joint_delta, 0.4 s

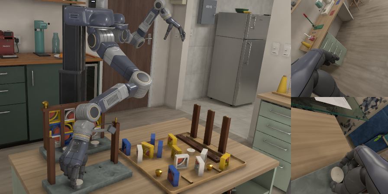R joints 40 58 94 73 -42 -43 -29, 138 -728 39, 0 0 -100, -13 -99 0, 20, tips 15 23 124, 15 71 125, 6 45 63, -10 41 57, -21 39 53. L joints 70 83 -35 100 75 -110 16, 430 383 444, 0 0 -100, -100 0 0, 96, tips 15 12 123, 21 -106 124, 4 -106 125, -13 -107 122, -28 -104 102. Torso joints 610. Base. Camera 402 -1561 604, -6 96 -28, 99 9 7

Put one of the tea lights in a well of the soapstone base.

R500499499499500501501495t500501500i500499500m500500500r500500499l500500500 Lt500500500 B500500500
